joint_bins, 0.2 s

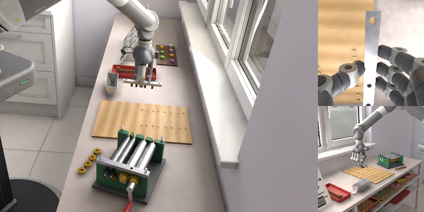R joints -49 53 20 79 -37 60 -55, 373 578 142, 0 1 -100, -39 92 1, 15, tips 0 -21 176, 30 17 178, 0 17 178, -30 17 178. Torso joints 779. Base. Camera 961 -597 858, -32 78 -54, 89 44 10

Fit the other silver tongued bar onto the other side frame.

141 115 128 147 132 121 128 0 128 128 128 128 128 128 128 128 128 128 128 128 128 128 128 128
